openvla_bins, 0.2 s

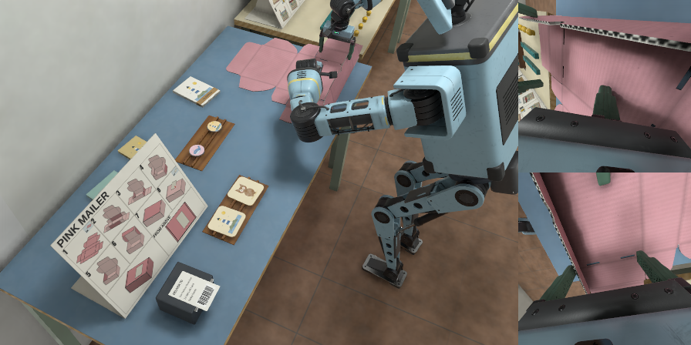R 307 -483 1916, 0 64 77, -91 -31 26, 110. L 227 -361 1892, 27 3 96, -31 95 6, 0. Base. Camera 2041, 0 -64 -77

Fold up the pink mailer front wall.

124 128 130 128 128 128 255 128 128 128 128 128 128 0 128 128 128
